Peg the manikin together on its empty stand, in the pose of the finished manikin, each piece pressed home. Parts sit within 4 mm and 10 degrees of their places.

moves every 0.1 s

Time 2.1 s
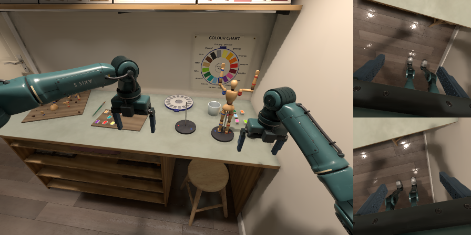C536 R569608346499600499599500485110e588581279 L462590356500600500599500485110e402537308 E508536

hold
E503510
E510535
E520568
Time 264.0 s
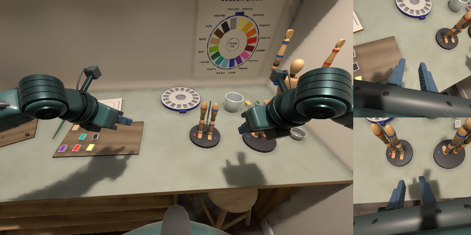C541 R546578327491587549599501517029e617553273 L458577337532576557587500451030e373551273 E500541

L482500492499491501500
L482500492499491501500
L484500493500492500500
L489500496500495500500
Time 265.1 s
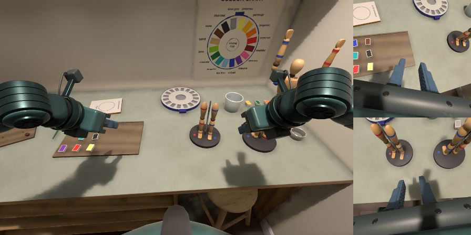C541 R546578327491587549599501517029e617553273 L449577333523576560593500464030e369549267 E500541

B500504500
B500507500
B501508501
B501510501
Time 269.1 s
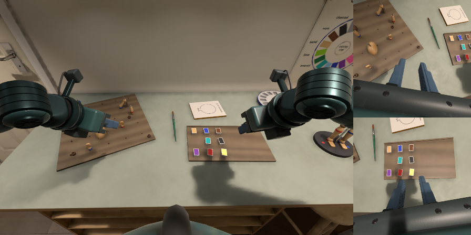C541 R546578327491587549599501517029e617553273 L449577333523576560593500464030e369549268 E500541

B502541503
B502541503
B502541502
B503540502
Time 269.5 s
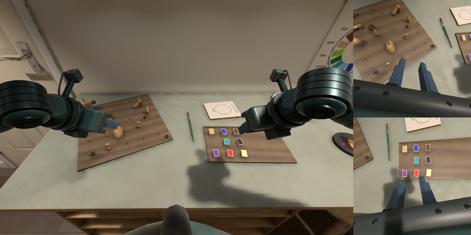C541 R546578327491587549599501517029e617553273 L449577333523576560593500464030e369549267 E500541

B503539502
B502539502
B502538502
B502537502
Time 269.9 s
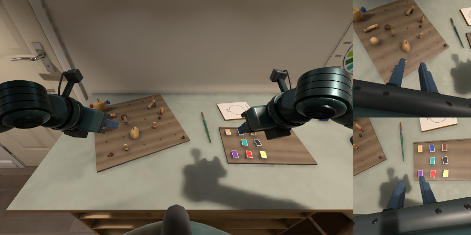C541 R546578327491587549599501517029e617553273 L449577333523576560593500464030e369549268 E500541

B502536502
B502536502
B502534502
B501533502
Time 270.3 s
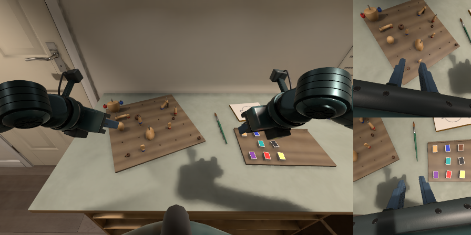C541 R546578327491587549599501517029e616553273 L449577333523576560593500464030e368549268 E500541

B501532502
B502531502
B502530502
B502528502
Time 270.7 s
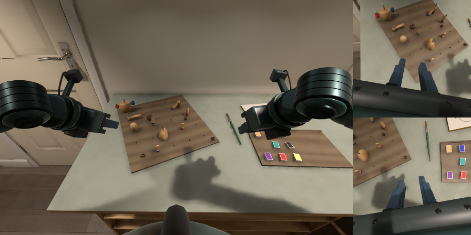C541 R546578327491587549599501517029e617553273 L449577333523576560593500464030e369549267 E500541

B501527501
B501525501
B501524501
B501522502
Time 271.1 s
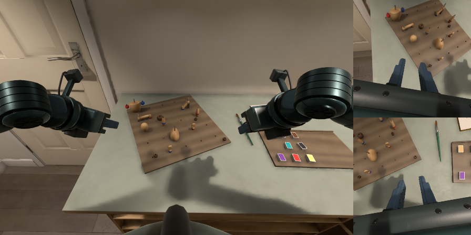C541 R546578327491587549599501517029e617553273 L449577333523576560593500464030e369549267 E500541

B501521501
B501519501
B501518501
B501516501
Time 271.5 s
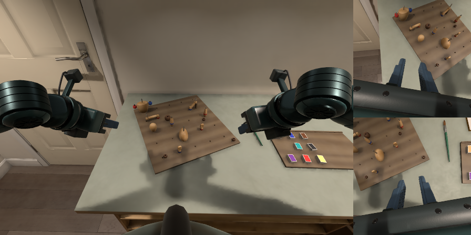C541 R546578327491587549599501517029e617553273 L449577333523576560593500464030e369549267 E500541

B501515501
B501513501
B501511501
B501509500
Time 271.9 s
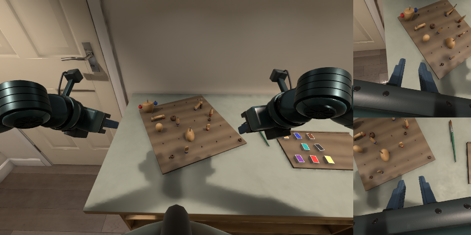C541 R546578327491587549599501517029e617553273 L449577333523576560593500464030e369549267 E500541

B500508500
B500506500
B500504500
hold
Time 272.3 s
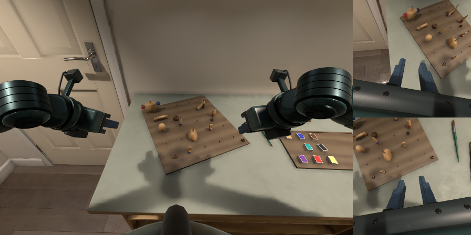C541 R546578327491587549599501517029e617553273 L449577333523576560593500464030e370549268 E500541

hold
hold
R493504506501503500503
R486508511503506500500
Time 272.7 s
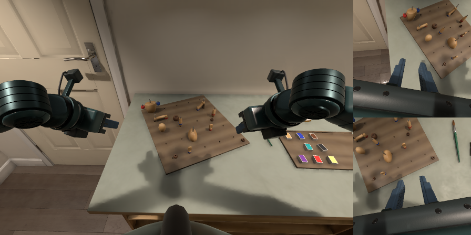C541 R544579329492586550599501514032e616553275 L449577333523576560593500464030e369549268 E500541

R481511514504509499495
R480512514504510499500
R478514515505510499500
R476516516505511500500
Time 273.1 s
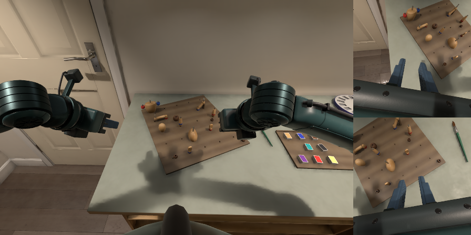C541 R535585335501583556600499500028e606559285 L449577333523577560593500465030e369549268 E500541

R473518517505512500500
R472518519506513499500
R470519520507513499500
R470519520507513499497
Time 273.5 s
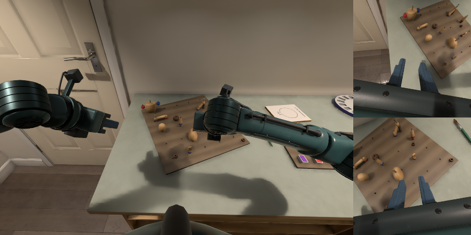C541 R523592343513578561598499481028e590566295 L449577333523577560593500465030e369549268 E500541

R471519519506514499500e457510516
R473518519506513499500e459508513
R477519520505511500500e464508509
R483521521504509500500e471508505
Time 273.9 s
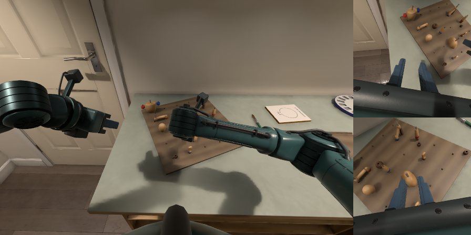C541 R513600351526573564593500463025e573570300 L449577333523577560593500465030e369549267 E500541

R493522519503506500500e484507501
R501523517
R506522515
R506518514
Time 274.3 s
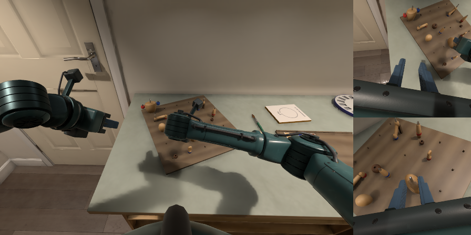C541 R513608358528572564591500459025e568573300 L449577333523576560593500464030e369549267 E500541

R504510509
hold
R500500500
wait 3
R500501500
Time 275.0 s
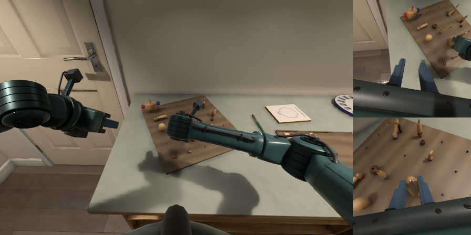C541 R514611360528572564592500460025e569574300 L449577333523576560593500464030e369549267 E500541

hold
R499501501
hold
R499500500
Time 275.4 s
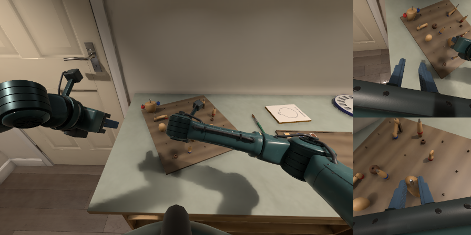C541 R514611360528572564592500460025e569574300 L449577333523576560593500464030e369549267 E500541

hold
R500500500500500500476
R500500500
hold
hold
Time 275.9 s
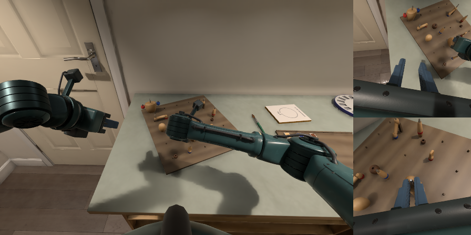C541 R514611360528572564592500460006e568574300 L449577333523576560593500464030e369549267 E500541

hold
hold
hold
hold
R500494500 L505501507499499500504
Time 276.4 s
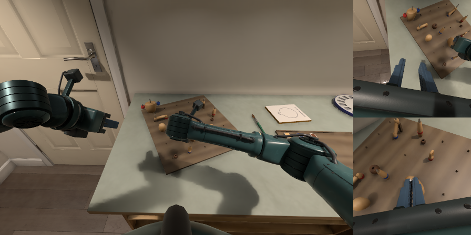C541 R514611360528572564592500460004e569574300 L449577333523577560594500465030e369549268 E500541

R499487500 L510502515498497501503
R500484501 L514503519498496501500
R500483501 L516503518498496501500
R500480500 L516503518498496500500
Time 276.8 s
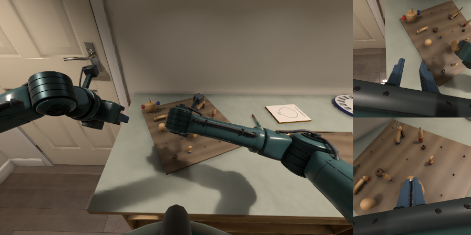C541 R513604360528572564592500460004e569572301 L456578341519579559595500470033e376552278 E500541

R500479499e501489505 L517503520498496501503
R501479499e503488505 L518505522497496501500
R504478498500499500500 L519507523497496501500
R507479496500497500500 L520510522497495500500
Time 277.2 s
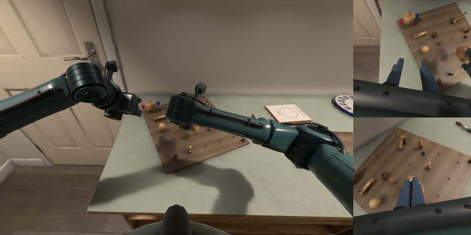C541 R514595359527572564592500461004e570567303 L463580350514581556597500476036e386554289 E500541

R510480494500495500500 L522512521498495500500
R514484490500492500500 L523513524498495500500
R517486487500491500500 L524513527498495500506
R519487485500491500500 L524514527497494501500
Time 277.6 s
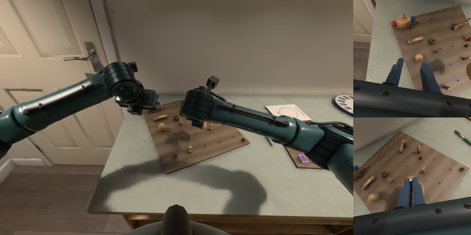C541 R519589356520572567595501470004e579565301 L472585359510583554598499482037e399557298 E500541

R520486484500491500500 L524514526497494501500e535500518
R520486484500490500500 L525514527498494500497e535499516
R519486484500490500500 L526514527498495500500
R518486485500491500500 L526515526497495500500
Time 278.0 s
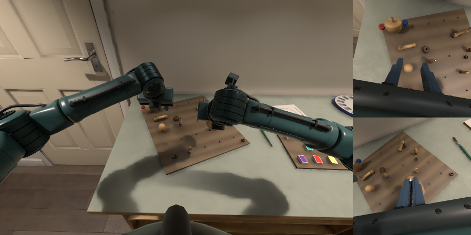C541 R528583348509571569599501486004e593562295 L484593372504586551600500491039e414557305 E500541

R517486486500491500500 L525515525497494500500
R516487487500491500500 L525515523498494500500
R516488488500492500500 L524515521498495500500
R515488489500492500500 L520517519499496500500
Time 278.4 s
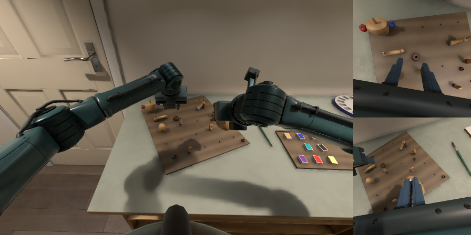C541 R535577343501571570600501498004e604559287 L494599382500588547600500500039e432557308 E500541

R514488489500492500500 L515521516499497500504
R513489489500493500500 L509524512
R512490490500494500500 L503526508
R511491490500494500500 L500527505500500500497
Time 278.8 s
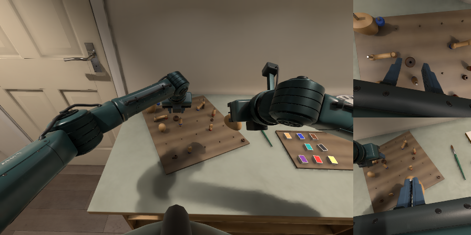C541 R540573338493571570600501509004e612555280 L497609386499589546600500502041e442560308 E500541

R511491491500494500500 L499526504
R511492491500494500500 L500523504
R510493492500495500500 L500520504
R506496495 L500512502
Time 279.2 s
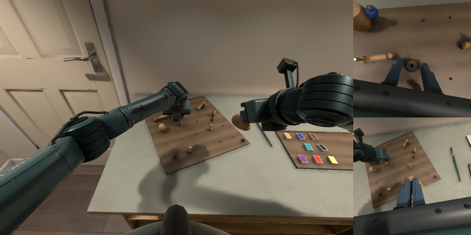C541 R544570335488571569599501516004e618552272 L497618388499589546600500502040e446563306 E500541

R502499499500499500500 L500504501
hold
R500500500
hold
L499501501
L499502503
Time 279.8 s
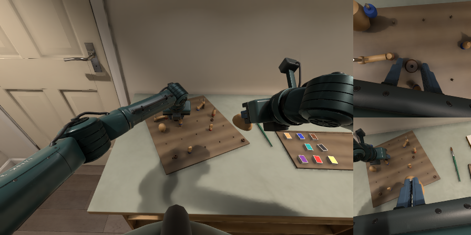C541 R545570334488571569599501517004e619551271 L497619388499589547600500502040e446564306 E500541

L500503502
L500503501
hold
L499501501
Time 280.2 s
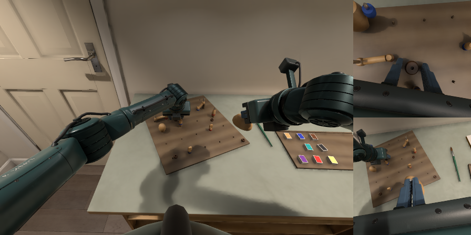C541 R545570334488571569599501517004e619551271 L497620389499589546600500502040e447564306 E500541

hold
L500500500
hold
L500500500500500500461
hold
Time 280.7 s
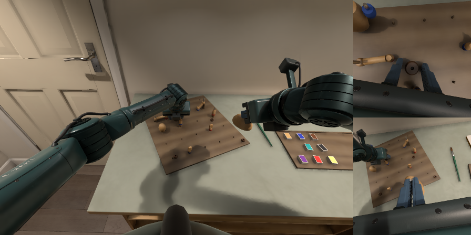C541 R545570334488571569599501517004e619551271 L497620389499589546600500502035e447564306 E500541

hold
hold
hold
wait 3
L500490500
